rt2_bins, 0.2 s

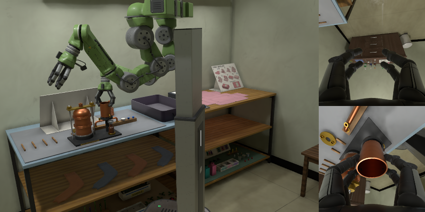R 480 -84 985, -4 24 -97, -99 -15 0, 52, tips 19 -34 146, 18 35 146, -18 35 147, -18 -34 146. L 373 493 1241, 40 41 -82, -71 71 0, 45, tips 18 31 146, 18 -31 147, -18 -31 147, -18 31 146. Base. Camera -481 1487 1454, 33 -91 -26, -94 -34 -4

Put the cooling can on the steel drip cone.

0 127 126 126 128 128 127 179 128 128 128 129 128 128 128 128 128 129 128 128 128 128 128 128 128 128 162 128 128 128 128 128 128 128 128 128 128 128 128 128 128 128
